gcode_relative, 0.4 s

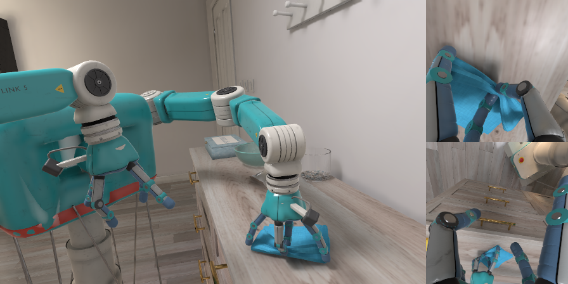R 384 -108 1018, 8 12 -99, -21 97 10, 64, tips 0 -39 123, 95 0 110, 0 39 123, -90 0 114. L 582 95 884, -1 0 -100, 13 -99 -1, 0, tips 0 6 120, 76 0 121, 0 -7 120, -75 0 121. Camera 788 -381 1215, -59 78 -20, 80 59 -9

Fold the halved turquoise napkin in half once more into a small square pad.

T1 G91 G1 X0.0 Y0.0 Z0.0 A0.0 B0.0 C0.0 S65.1
T2 G91 G1 X0.5 Y-7.0 Z-6.2
